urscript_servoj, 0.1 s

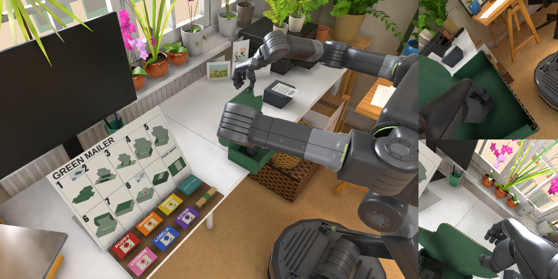R joints 82 16 -66 91 44 -95 62, 559 -19 998, -1 0 -100, 100 1 -1, 34, tips 15 22 124, 21 71 126, 4 71 126, -12 71 122, -27 73 109. L joints 98 20 -136 86 -34 22 111, 454 47 749, 0 6 -100, 0 100 6, 0, tips 14 -56 117, 21 -48 122, 4 -52 122, -12 -59 122, -28 -61 109. Torso joints 271. Base. Camera 52 760 1609, 48 -54 -69, -76 -65 -2
servoj([1.4272, 0.2821, -1.1525, 1.5891, 0.7728, -1.6632, 1.0835]) # right
rq_move(165) # right
set_thumb([0.015, 0.022, 0.124]) # right
set_index([0.021, 0.071, 0.126]) # right
set_middle([0.004, 0.071, 0.126]) # right
set_ring([-0.012, 0.071, 0.122]) # right
set_little([-0.027, 0.073, 0.109]) # right
servoj([1.7045, 0.3421, -2.3761, 1.4930, -0.6014, 0.3890, 1.9377]) # left
rq_move(255) # left
set_thumb([0.014, -0.056, 0.117]) # left
set_index([0.021, -0.048, 0.122]) # left
set_middle([0.004, -0.052, 0.122]) # left
set_ring([-0.012, -0.059, 0.122]) # left
set_little([-0.028, -0.061, 0.109]) # left
set_torso([0.271])
set_base([0.000, 0.000, 0.0000])

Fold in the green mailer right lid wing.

servoj([1.3858, 0.2934, -1.1705, 1.6062, 0.7366, -1.6312, 1.1001]) # right
rq_move(182) # right
set_thumb([0.015, 0.024, 0.124]) # right
set_index([0.021, 0.069, 0.126]) # right
set_middle([0.004, 0.069, 0.126]) # right
set_ring([-0.012, 0.070, 0.122]) # right
set_little([-0.027, 0.072, 0.109]) # right
servoj([1.6900, 0.3410, -2.3779, 1.4799, -0.6020, 0.3946, 1.9329]) # left
rq_move(234) # left
set_thumb([0.015, -0.035, 0.125]) # left
set_index([0.022, -0.058, 0.125]) # left
set_middle([0.003, -0.058, 0.126]) # left
set_ring([-0.013, -0.061, 0.123]) # left
set_little([-0.028, -0.060, 0.109]) # left
set_base([0.000, 0.000, 0.0003])
